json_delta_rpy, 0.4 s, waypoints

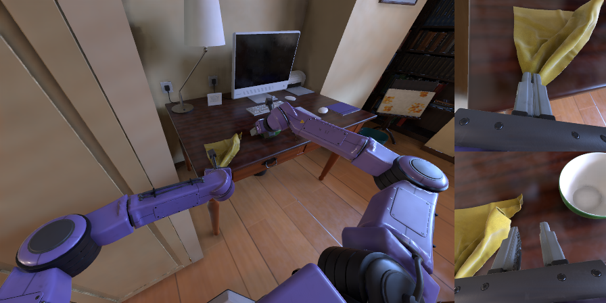R 600 -430 116, 70 -7 -71, -9 -100 0, 30. L 548 -202 21, 78 -29 -56, -34 -94 0, 2. Camera 126 -38 504, 68 -34 -65, -45 -89 0

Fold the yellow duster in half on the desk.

{"right": {"position": {"x": 18.5, "y": 57.6, "z": -28.2}, "rotation": {"roll": 0.2, "pitch": -0.4, "yaw": 7.3}, "grip": 0.27}, "left": {"position": {"x": 0.1, "y": 0.1, "z": -0.1}, "grip": 0.00}}
